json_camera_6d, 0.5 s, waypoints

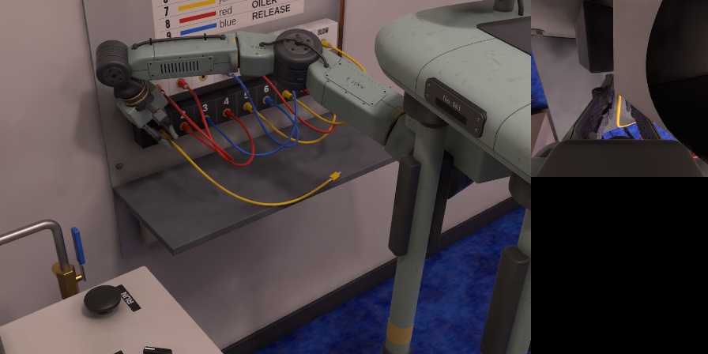R -222 -91 1480, 31 54 78, 70 -68 19, 14. Base. Camera 1637, -1 -85 -53
{"arm": {"position": [-0.222, -0.091, 1.480], "rotation": [-0.639, -0.493, 0.590, 0.704, -0.685, 0.190], "gripper": 0.014}, "base": [0.000, 0.000, 0.000]}

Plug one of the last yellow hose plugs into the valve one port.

{"arm": {"position": [-0.229, -0.095, 1.485], "rotation": [-0.668, -0.533, 0.520, 0.700, -0.687, 0.195], "gripper": 0.000}, "base": [0.000, 0.000, 0.000]}
